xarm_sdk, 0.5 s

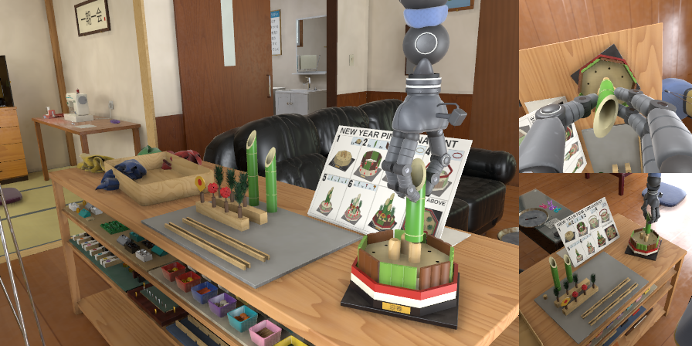R 735 -595 229, 0 0 -100, -96 28 0, 23, tips 0 -22 177, 15 23 178, -15 23 178. Camera -20 -967 476, 66 71 -25, 73 -69 -4
arm.set_servo_cartesian([734.7, -595.4, 229.4, 179.9, 0.0, -106.5])
arm.set_gripper_position(127)
arm.move_thumb(0.0, -22.2, 176.6)
arm.move_index(15.2, 23.4, 177.7)
arm.move_middle(-15.2, 22.8, 177.7)

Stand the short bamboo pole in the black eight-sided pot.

arm.set_servo_cartesian([735.2, -598.3, 202.3, 179.5, 0.3, -107.2])
arm.set_gripper_position(43)
arm.move_thumb(0.0, -8.8, 172.1)
arm.move_index(15.2, 12.0, 174.4)
arm.move_middle(-15.2, 11.1, 173.8)
